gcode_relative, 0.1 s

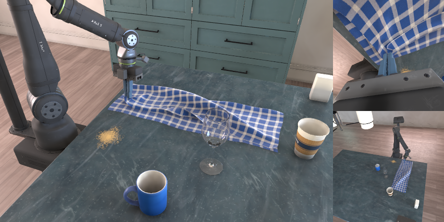R 227 216 52, 4 -20 -98, 98 -16 7, 2. Camera 722 -646 675, -29 76 -58, 94 35 -1

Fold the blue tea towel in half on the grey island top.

G91 G1 X-0.6 Y-1.2 Z4.4 A0.0 B0.0 C-3.5 S4.6
